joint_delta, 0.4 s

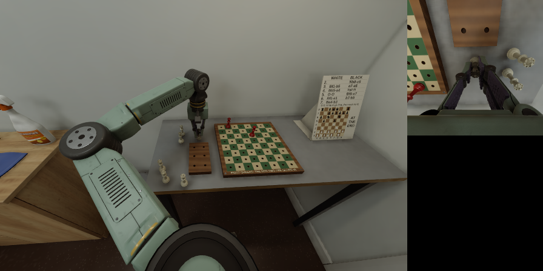R joints -52 100 80 100 78 98 130, 726 7 53, 0 -1 -100, 0 100 -1, 14. Torso joints 593. Base. Camera 239 -2 487, 73 -2 -68, -3 -100 0

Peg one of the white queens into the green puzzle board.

R513528473480470525496495
